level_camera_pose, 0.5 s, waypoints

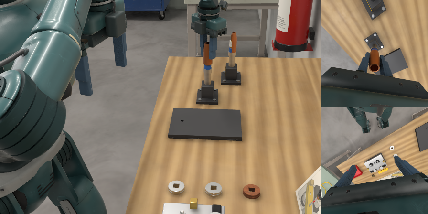R -115 322 673, 0 100 0, 41 0 91, 110. L 127 533 1226, 0 100 0, 62 0 -79, 28. Base. Camera 695, -2 51 86, 100 4 0
R471581418500600500541500591110 L532633557500600500562500421028 B500500500

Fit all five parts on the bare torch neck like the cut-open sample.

L532634557500600500562500421000
